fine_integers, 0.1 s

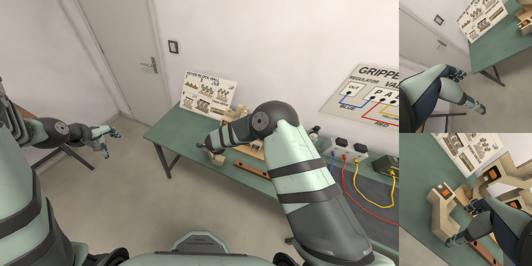R 551 -81 110, 1 3 -100, 90 -43 0, 78, tips 13 -7 104, 17 81 107, 3 86 105, -10 86 102. L 419 339 328, 0 0 -100, -100 0 0, 79, tips 13 7 104, 17 -85 105, 3 -85 106, -11 -86 102. Base. Camera 133 13 726, 67 1 -75, 2 -100 1
55060,-8098,11022,-26437,-16662,-381,7769,1259,-684,10405,1726,8122,10656,328,8568,10540,-1017,8574,10228,41915,33907,32754,-22231,22192,-79,7912,1304,674,10439,1746,-8479,10536,302,-8517,10567,-1091,-8585,10220,0,0,0

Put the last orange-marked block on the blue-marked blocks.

55075,-8570,10973,-26406,-16643,-411,7842,1253,-701,10400,1743,8476,10534,327,8550,10542,-1019,8558,10231,41937,33341,32934,-22205,22168,-26,7930,1290,745,10492,1748,-8483,10534,302,-8510,10571,-1096,-8588,10217,40,-1,8
